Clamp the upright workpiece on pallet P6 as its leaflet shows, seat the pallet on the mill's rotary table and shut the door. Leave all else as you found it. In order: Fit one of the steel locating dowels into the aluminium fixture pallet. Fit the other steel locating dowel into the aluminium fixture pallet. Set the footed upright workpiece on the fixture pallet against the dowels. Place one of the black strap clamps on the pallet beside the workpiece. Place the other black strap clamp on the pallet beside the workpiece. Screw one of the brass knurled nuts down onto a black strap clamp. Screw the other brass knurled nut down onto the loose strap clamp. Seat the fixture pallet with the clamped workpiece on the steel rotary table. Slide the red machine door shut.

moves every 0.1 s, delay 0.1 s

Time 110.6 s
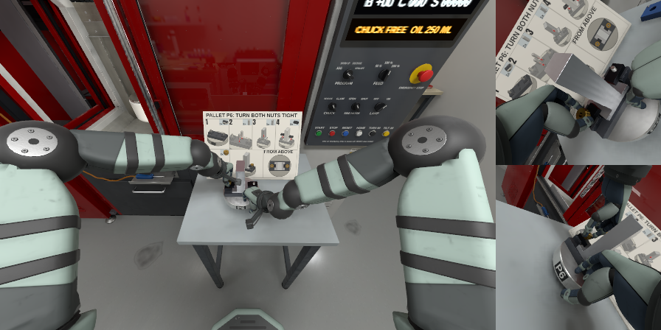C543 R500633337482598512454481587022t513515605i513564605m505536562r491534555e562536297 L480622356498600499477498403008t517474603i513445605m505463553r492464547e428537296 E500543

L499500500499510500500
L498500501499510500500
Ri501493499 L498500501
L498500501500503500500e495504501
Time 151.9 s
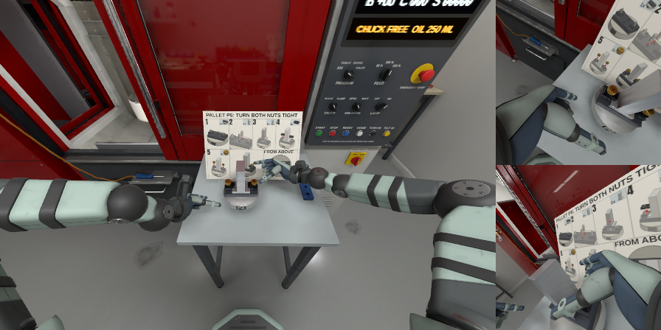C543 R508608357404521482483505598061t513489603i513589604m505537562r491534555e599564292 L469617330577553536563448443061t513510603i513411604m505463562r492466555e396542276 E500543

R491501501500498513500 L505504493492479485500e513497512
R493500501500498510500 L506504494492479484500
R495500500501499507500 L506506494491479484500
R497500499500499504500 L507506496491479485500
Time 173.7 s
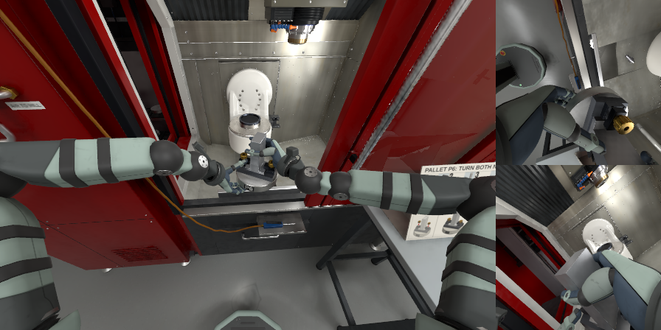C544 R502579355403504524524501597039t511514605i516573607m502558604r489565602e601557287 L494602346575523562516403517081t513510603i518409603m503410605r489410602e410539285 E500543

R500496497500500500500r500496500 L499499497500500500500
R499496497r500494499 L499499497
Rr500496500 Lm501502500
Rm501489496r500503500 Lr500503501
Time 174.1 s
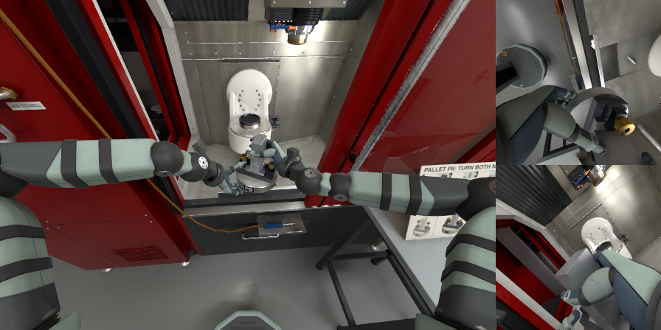C544 R502581356403504524525503597039t511514605i516573607m502558604r489565602e601558288 L494603346575525562517403518081t513510603i518411604m503411605r489411602e410539286 E500543

Lm501501500r500502500
hold
Rt504533493r501495500
Lm500500501r500502501
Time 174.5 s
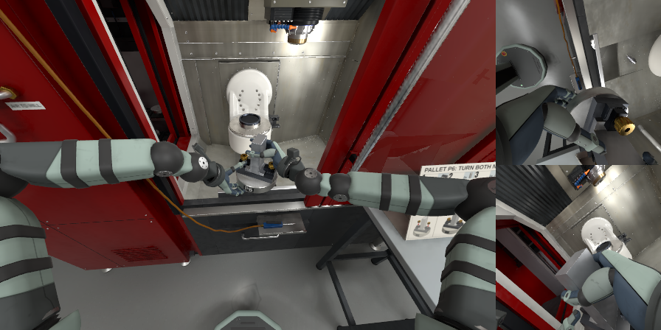C544 R502581356403503524524503597039t511514605i516574607m502558604r489567602e601558288 L494603346575524562517403517081t513511603i518411604m504411605r489411602e410539286 E500543

Lr500501501
R497490498r500503500 L501493500
R497490501 L501493503m499501500
R497489505 L501493508
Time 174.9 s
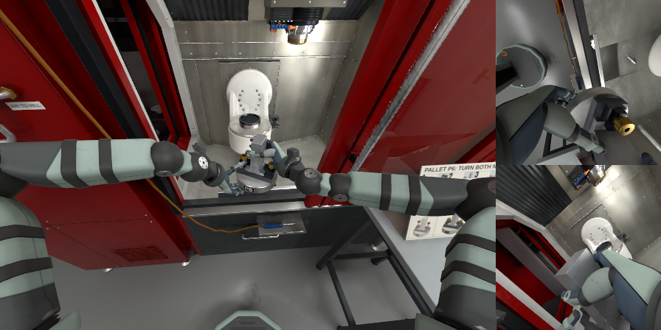C544 R502581356403503524525502597039t511514605i516573607m502558604r490565602e600558288 L494603346575524562517403518081t513510603i518411604m504410606r489410602e410539286 E500543

R497489510r500496500 L500493512502500499500r501502500
R497489514503500498500r500494499 L500492517
R496489519 L499492522
R495487523r500503500 L500491526502501499500
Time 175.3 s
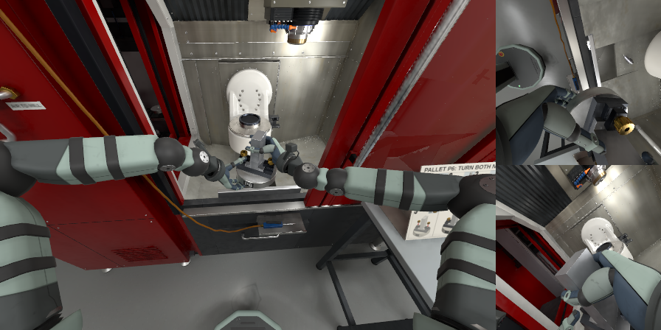C544 R502580361403503524525502597039t511514605i516573607m502558604r490565602e598558290 L494603352575524562517403517081t513510603i517410604m503410606r490410602e412540287 E500543

R495487527502501498500 L500491530
R496487531503501498500 L499491535502501499500
R495486535r500496500 L499490539502501500500r500501501
R495485538503501498500r500494499 L499489541m500501500
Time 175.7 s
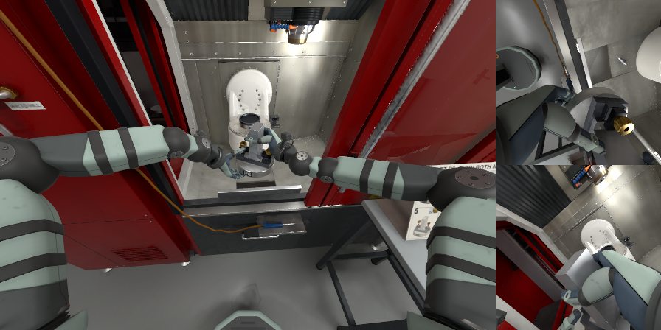C544 R501580374403503525525501597039t511514605i516574607m502558604r490567602e592558294 L493602365575523561517403516081t513510603i517410604m503410605r490410602e416542291 E500543

R495485539 L499489542502501499500
R495486536r500503501 L499490539503501499500r500502500
R495485532503501498500 L500489535
R495485527r500502501 L500489530i500516504
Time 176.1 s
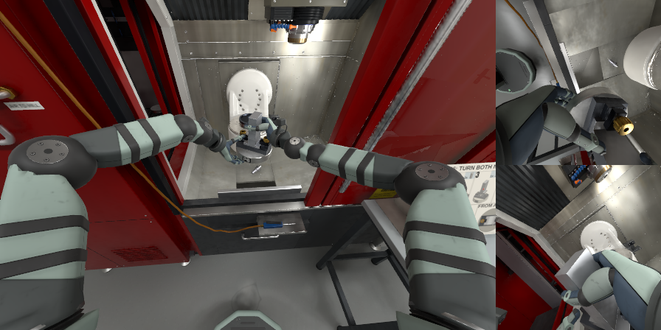C544 R500579391404503526526500597039t511514605i516574607m503558604r490565602e582561299 L492602382576523561517403515081t513510603i517410604m503410605r490409602e425546296 E500543

R496485522r500496499 L500489526502501499500
R496485517 L501489520r500503501
R496485513r500498499 L501490516
R496486508r500501500 L500490511502500500500m501502500
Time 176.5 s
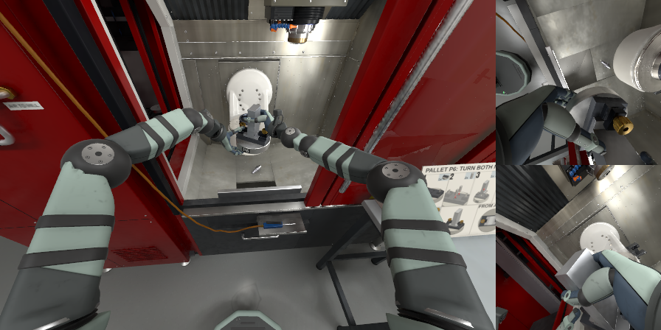C544 R499578403404503527527499596039t511514605i516574607m503558604r490565602e572565303 L491601394577522560517402515081t513510603i518409603m503410605r490409602e436551301 E500543

R496487504503500498500 L500490506
R496487499r500499500 L501490502
R497487495r500497500 Lm500502500
Lr500504501
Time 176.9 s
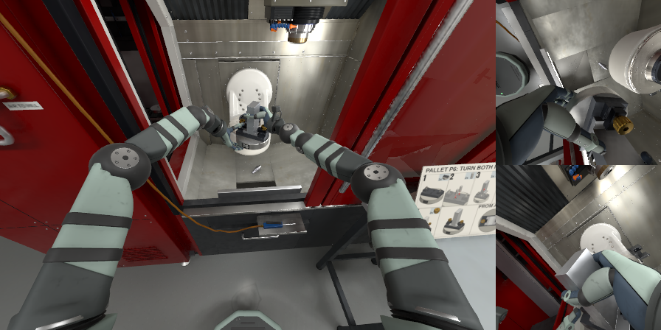C544 R499577408404503527527499596039t511514605i516574607m503558604r490566602e567567305 L491601400577522560517403514081t513510603i518409603m504410605r490409602e442554302 E500543

Rr500499500 L501491494i499516504
R497488493r500501500 Lm500503500
hold
Rr500499500
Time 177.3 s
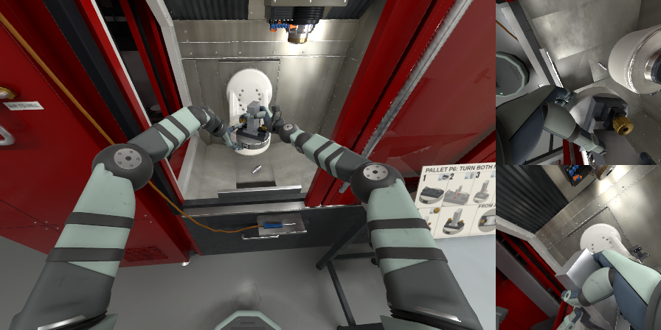C544 R499577408404503527527499596039t511514605i516574607m503558604r490566602e567567305 L491600400577522560517403514081t513510603i518409603m504410605r489409602e442554303 E500543

Rr500497500 Lr500504501
Lm500503501
Rr500499500e487495502
Rr500502500e482489502
Re481489501
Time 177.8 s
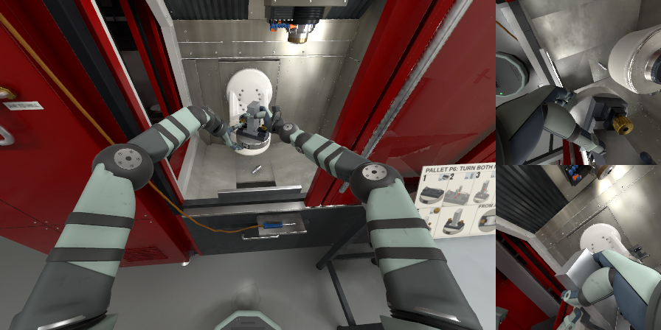C544 R499578408404503527527499596039t511514605i516574607m503558604r490565602e566567305 L491601400577522560517403514081t513510603i518409603m504410605r489409602e442554303 E500543

Rr500499500e482493502 Lr500505502
Rr500496500e482495501 Li500516504
Re481495501 Lm499503501
Rr500500501e481496501 Lr501505501
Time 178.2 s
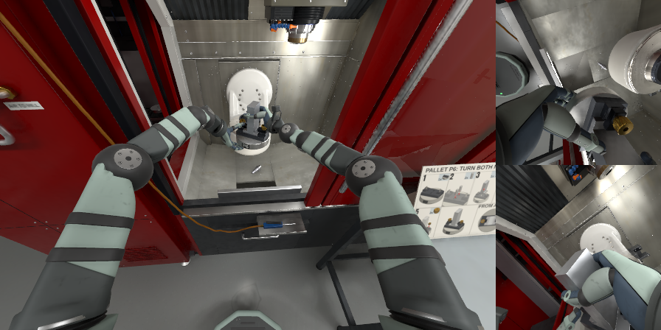C544 R499578409404503527527499596039t511514605i516574607m503558604r490566602e562562305 L491601400577522560517403514081t513510603i518409603m504410605r489409602e442554303 E500543

Rr500503500e481497501
R496487492e482498501
Rr500499499e484500501
Rr500493499
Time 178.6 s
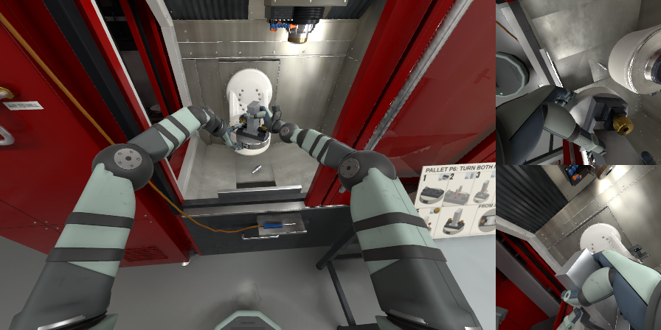C544 R499578409404503528528499596039t511514605i516574607m503558604r489567602e556559304 L491601400577522560517403514081t513510603i518409604m503410605r490410602e442554303 E500543

Lm500503500
Rr500499500
Rr500504501 Lm501503500
hold
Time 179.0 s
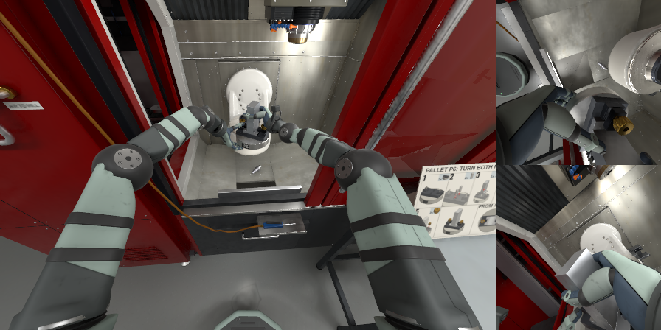C544 R499577409404503527527499596039t511514605i516574607m503558604r489565602e555558304 L491601400577522560517403514081t513510603i518409604m503410605r490410602e442554303 E500543

Rr500499500 Lr500505501
Rr501493499
hold
Rr500501500
Rr500504500 B501500500
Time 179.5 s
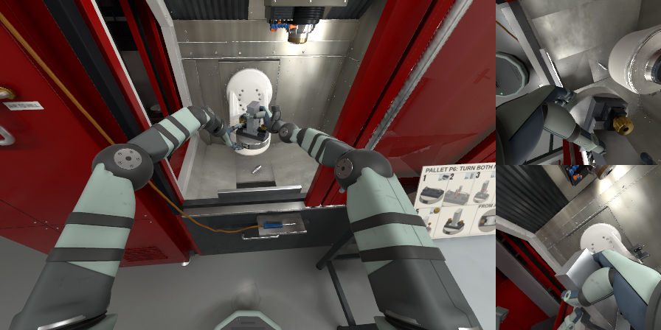C544 R499577408404503527527499596039t511514605i516574607m503558604r490564602e555558304 L491601400577522560517403514081t513510603i518409604m504411605r490410602e442554303 E500543

B502500500
Rr500497500 B504500500
Rr500494499 B505501500
B507501500
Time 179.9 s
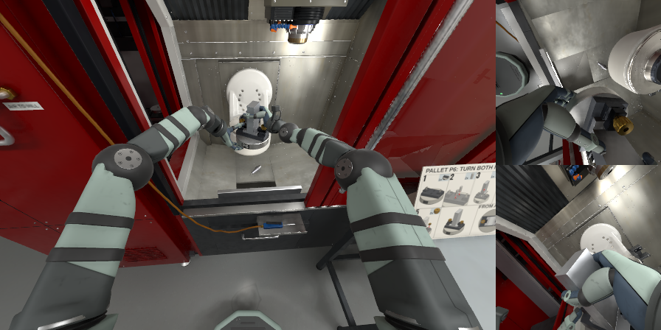C544 R499577409404503527527499596039t511514605i516574607m503558604r490567602e555558305 L491601400576522560517403514081t513510603i518409604m504411605r490410602e442554303 E500543

Rr500501500 L501492495r500504502 B508501500
Rr500504501 Li499516504 B509500500
Rr500502501 Lm500502501 B509500500
Rr500496500 B510501500
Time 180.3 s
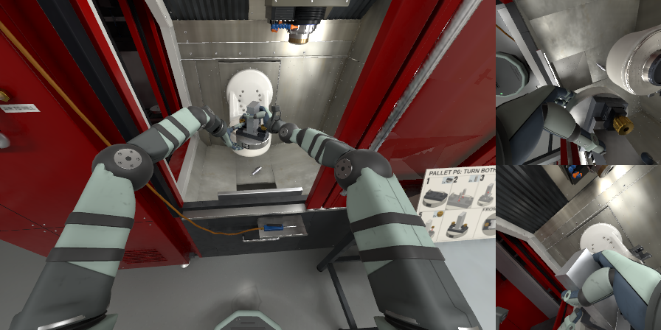C544 R499578409404503527527499596039t511514605i516574607m503558604r490566602e555558304 L491601400577522560517403514081t513510603i518409604m504410605r490410602e442554303 E500543

Rr500493499 B510501500
Rt505533493r500497499 Lr500505501 B511501500
Rr500503500 B511501500
Lm500503500 B511501500
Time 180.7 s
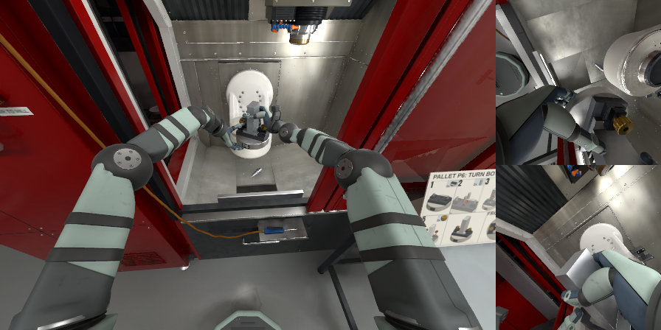C544 R499578408404503527527499596039t510514605i516574607m503558604r490564602e555558304 L491601400577522560517403514081t513510603i518409603m503410606r489410603e442554303 E500543

Rr500500501 B510501500
Rr500494499 Lr500505501 B510501500
B510501500
Rr500501500 B509500500
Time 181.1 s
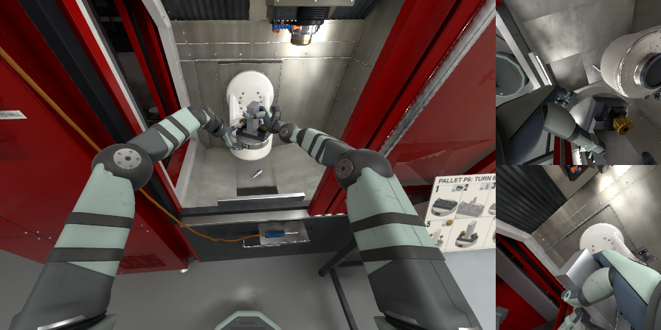C544 R499578408404503527527499596039t511514605i516574607m503558604r490566602e555558304 L491601400577522560517403514081t513510603i518409604m503410605r489410602e442554302 E500543

Rr500504501 B507500500
B506500500
R498487491r500497500 B505501500
Rr500493499 B504501500
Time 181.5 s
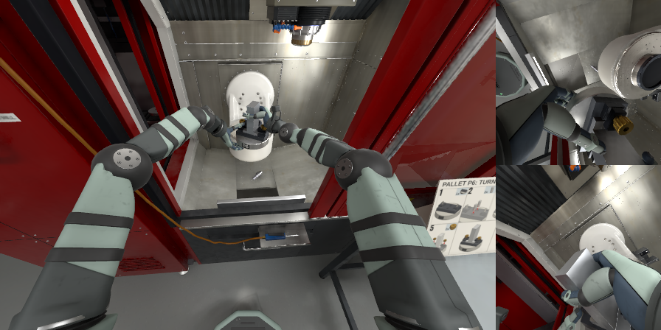C544 R499578408404503527527499596039t511514605i516574607m503558604r489568602e555558304 L491601400577522560517403514081t513510603i518409604m503410605r489410602e442554302 E500543

B503500500
Rr500503500
Lr501504501
L502491494 B501500500
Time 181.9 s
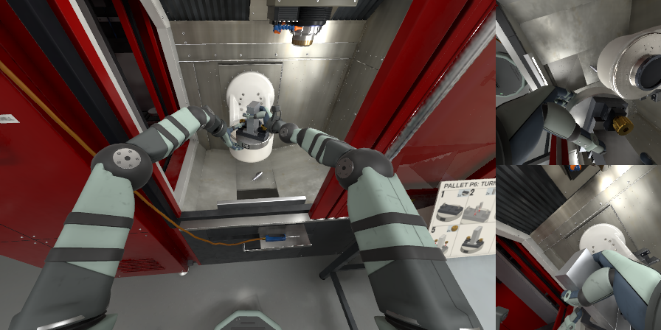C544 R499577408404503527527499596039t511514605i516574607m503558604r489565602e555557304 L491601400577522560517403514081t513510603i518409604m503411605r489410602e442554302 E500543

Rr500494499 B503501500
Lm500502500 B505501500
B506501500
Rr500504501 B507500500
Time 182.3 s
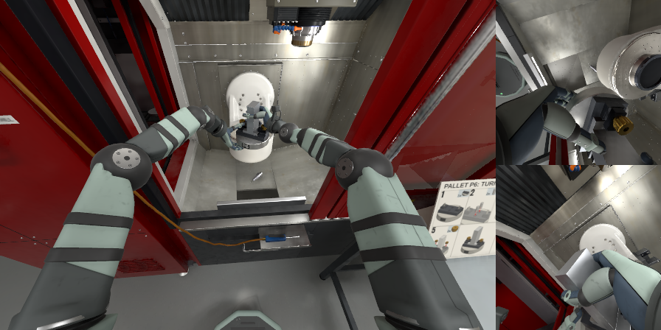C544 R499577408404503528527499596039t511514605i516574607m503558604r489565602e554558305 L491600400577522560517403514081t513510603i518409604m503410605r490410602e442554303 E500543

B508500500
B509501500
Rr500494499 B510501500
B510501500
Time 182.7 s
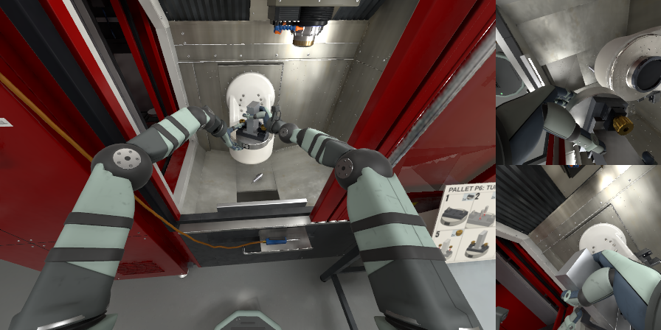C544 R499578408404503527527499596039t511514605i516574607m503558604r489568602e554558304 L491601400577522560517403514081t513510603i518409604m503410605r490410602e442554302 E500543

B511501500
Rr500504500 B511501500
Li500516504 B511501500
B510500500
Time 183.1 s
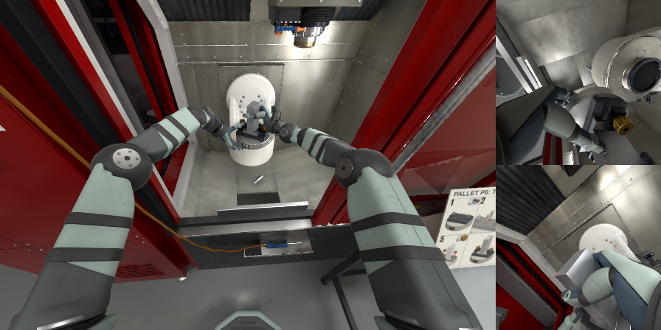C544 R499577408404503528527499596039t511514605i516574607m503558604r489565602e555558304 L491601400577522560517403514081t513510603i518409604m503410605r490410602e442554303 E500543

Rr501494499 B511501500
B510501500
B509501500
Rr500502501 B508500500
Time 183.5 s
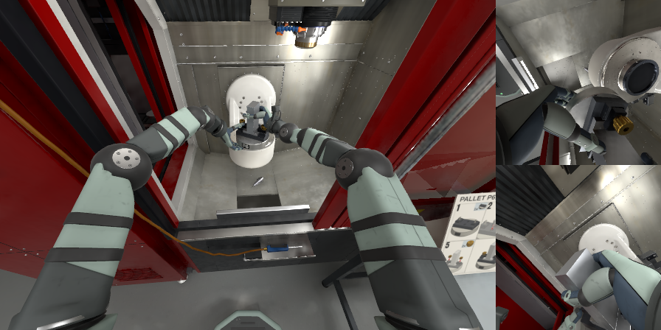C544 R499577408404503527527499596039t511514605i516574607m503558604r490565601e554557304 L491601400577522560517403514081t513510603i518409604m503410605r490410602e442554302 E500543

Lr500504500 B508500500
B507501500
Ri500481500r500498500 B505501500
Rt505533493r500496499 Lr500504501 B504500500
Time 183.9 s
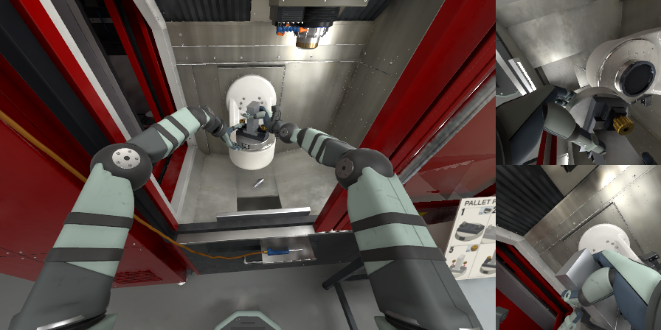C544 R499577408404503527527499596039t511514605i516574607m503558604r490567602e555557304 L491601400577522560517403514081t513510603i518409604m503410605r490410602e442554302 E500543

Lm500502501
Rr500501500 Lr500504502
B501500500
hold
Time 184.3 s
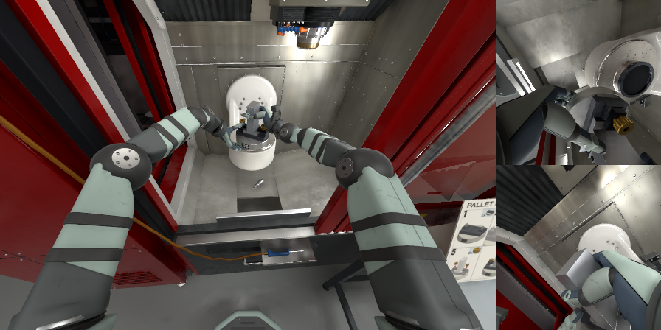C544 R499578408404503528528499596039t511514605i516574607m503558604r490565602e555557304 L491601400576522560517403514081t513510603i518409604m503410605r490410602e442554302 E500543

Rr500497500 B503501500
B505501500
Li499516504 B506501500
Rr500502500 B507500500
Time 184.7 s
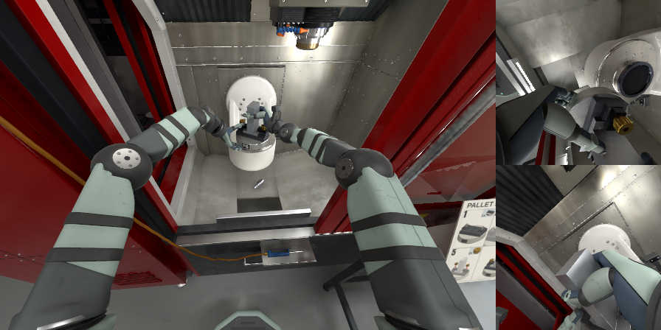C544 R499577408404503528528499596039t511514605i516574607m503558604r490565602e555558305 L491601400577522560517403514081t513510603i518409604m503410606r489410602e442554303 E500543

B508500500
Lm500503500 B509501500
R498487493r500495500 B510501500
B510501500
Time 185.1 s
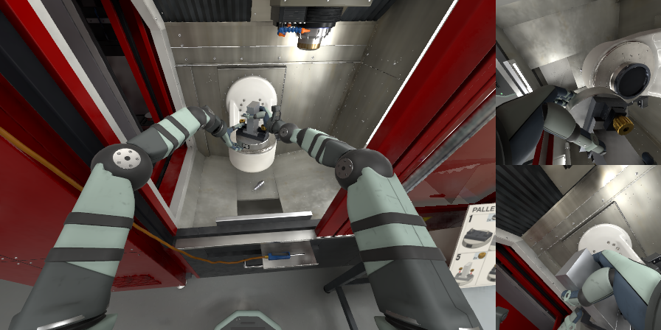C544 R499578408404503527527499596039t511514605i516574607m503558604r490567602e554558304 L491601400577522560517403514081t513510603i518409604m503410606r489410602e442554303 E500543

Rr500497500 Lm501502500 B511501501
Rr500503500 B511501500
B511501500
B511501500
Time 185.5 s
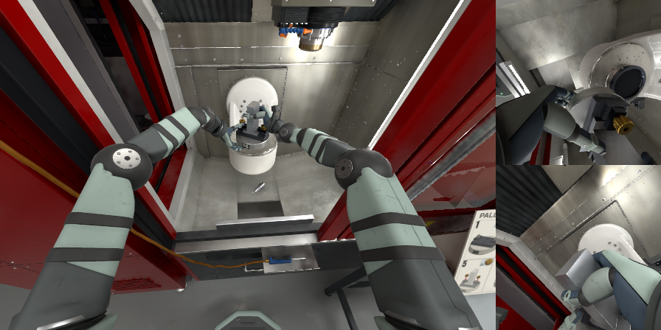C544 R499578408404503527527499596039t511514605i516574607m502558604r490565602e555558304 L491601400577522560517403514081t513510603i518409604m504410605r489410602e442554303 E500543

Rr500495499 B510501500
B509500500
Lm500502500 B509500500
Rr500503501 B508500500
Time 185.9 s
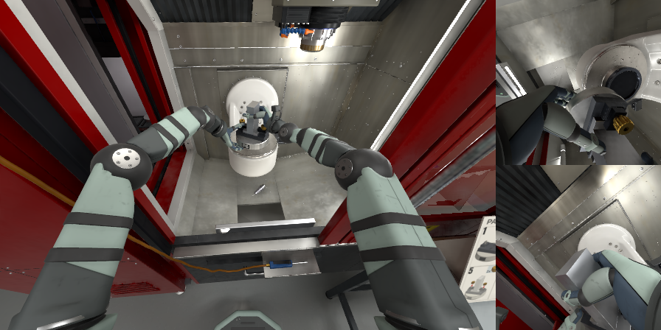C544 R499578408404503527527499596039t511514605i516574607m502558604r490565601e555558304 L491601400577522560517403514081t513510603i518409604m504410605r489410602e442554302 E500543

B507501500
B505501500
Rr500496499 B504501500
Rr500494499 B503500500
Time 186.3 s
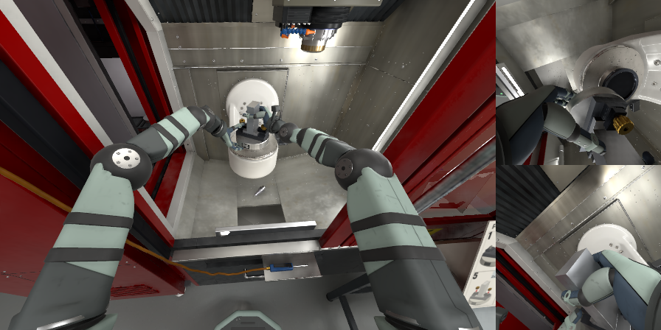C544 R499578408404503527527499596039t511514605i516574607m502558604r490567602e554558304 L491601400577522560517403514081t513510603i518409604m504410605r489410602e442554302 E500543

Rr500496499
Rr500503501 Lm500502501
B501500500
R498488492 Lm499503501 B503500500
